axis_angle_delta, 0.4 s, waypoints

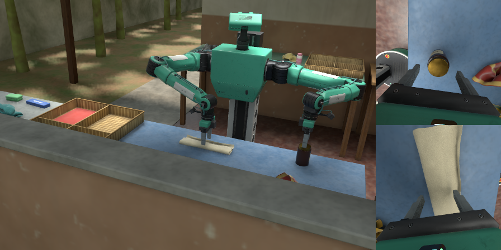R 549 -20 48, 0 0 -100, -100 1 0, 72. L 493 468 125, 0 0 -100, 100 0 0, 90. Base. Camera 2157 549 903, -84 -35 -41, -40 92 2

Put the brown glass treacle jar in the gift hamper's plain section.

right position: 0.0 0.0 -1.7; rotation: -0.07 0.08 -0.99 0.5; gripper: 7.2
left position: 0.0 0.0 -3.7; rotation: -0.08 -0.99 -0.09 0.1
base: 0.0 0.0 0.0
